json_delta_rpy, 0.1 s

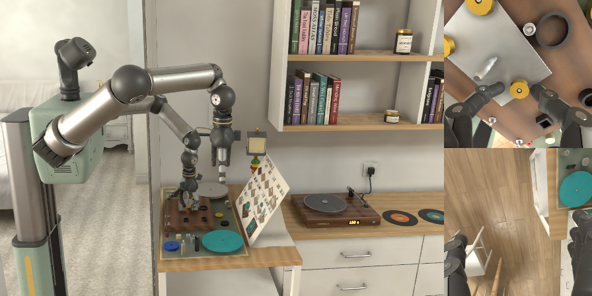R 571 -199 453, 0 0 -100, 0 100 0, 126, tips 0 -75 145, 23 74 147, 0 74 147, -23 74 147. L 442 318 73, -3 2 -100, 78 -63 -4, 31, tips 0 25 145, 23 -102 129, 0 -24 146, -23 -103 129. Base. Camera 519 -1475 954, 4 95 -32, 100 -3 2

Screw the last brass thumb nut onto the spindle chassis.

{"left": {"position": {"x": 0.3, "y": -0.2, "z": -0.4}, "rotation": {"roll": -0.1, "pitch": -0.1, "yaw": 8.4}}}
